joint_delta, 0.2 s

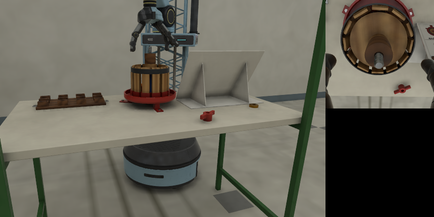R joints 22 27 32 119 -20 40 -97, 611 49 1019, -1 2 -100, -50 87 2, 145, tips 0 -86 176, 30 125 157, 0 82 178, -30 122 160. Torso joints 554. Base. Camera 1792 330 1063, -95 -17 -28, -19 98 2

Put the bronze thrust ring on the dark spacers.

R451481488458540550617482t500510500i500500500m500490500r500503497 B500500500
